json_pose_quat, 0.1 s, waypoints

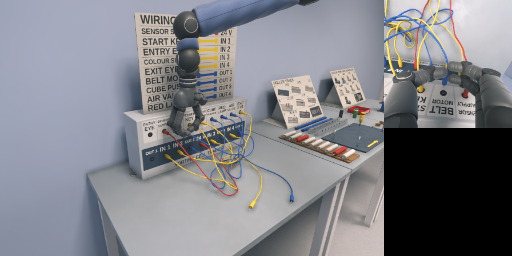R 785 -268 177, 5 -1 -100, 20 98 0, 0, tips 0 -13 159, 15 8 160, -15 10 160. Base. Camera 294 329 493, 58 -74 -36, -79 -61 -1
{"arm": {"position": [0.785, -0.268, 0.177], "rotation": [0.027, 0.099, 0.995, -0.004], "gripper": 0.000, "thumb": [0.000, -0.013, 0.159], "index": [0.015, 0.008, 0.160], "middle": [-0.015, 0.010, 0.160]}, "base": [0.000, 0.000, 0.000]}

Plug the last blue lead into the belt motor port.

{"arm": {"position": [0.789, -0.269, 0.177], "gripper": 0.001, "thumb": [0.000, -0.010, 0.156], "index": [0.015, 0.007, 0.158], "middle": [-0.015, 0.007, 0.158]}}
